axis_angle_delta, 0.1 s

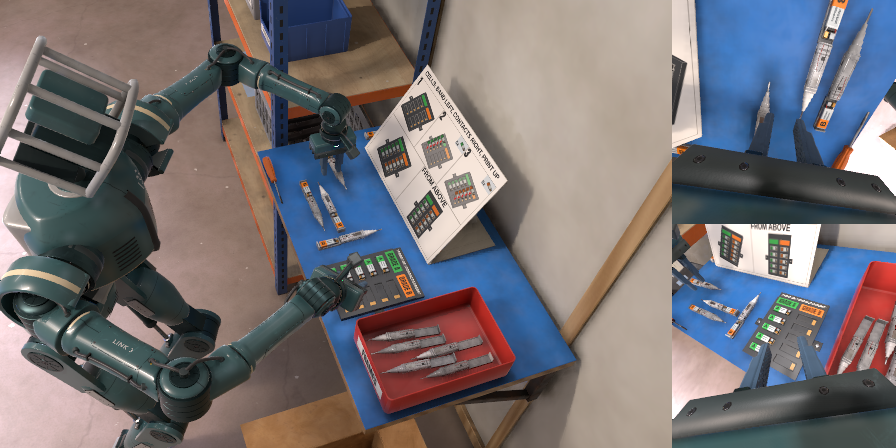R 573 57 133, 29 69 -66, 92 -38 0, 38. L 454 443 59, 0 0 -100, -85 -53 0, 28. Base. Camera 614 -767 1378, -7 61 -79, 98 18 6

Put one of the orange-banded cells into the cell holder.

right position: -2.7 1.5 0.0; rotation: 0.00 0.00 1.00 6.0
left position: -0.4 2.0 0.0; rotation: 0.13 0.99 -0.01 0.5; gripper: 3.3
base: 0.0 0.0 0.0
